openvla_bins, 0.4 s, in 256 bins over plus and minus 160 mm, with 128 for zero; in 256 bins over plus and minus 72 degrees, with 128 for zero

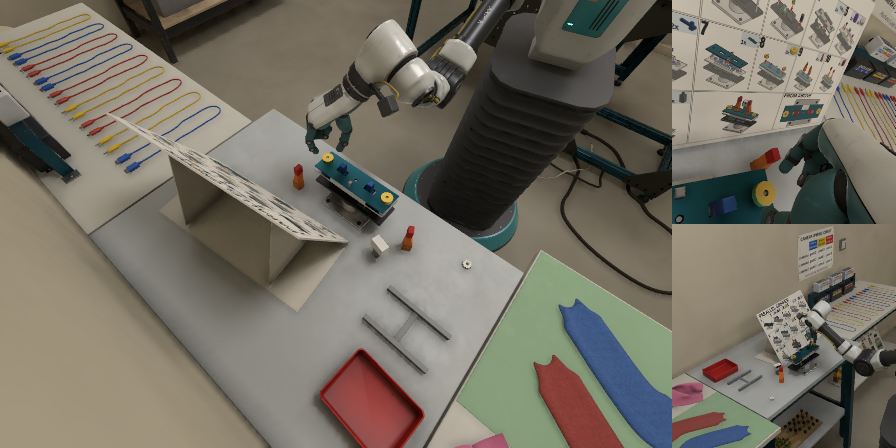R -19 -165 663, -2 49 87, -99 12 -9, 23, tips 15 21 124, 15 72 125, 7 44 74, -10 41 66, -22 39 59. Base. Camera 630, 2 -50 -87

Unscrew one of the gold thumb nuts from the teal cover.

129 131 132 128 138 146 51 127 124 129 127 132 129 128 128 128 128 128 129 128 128 129 128 128 128
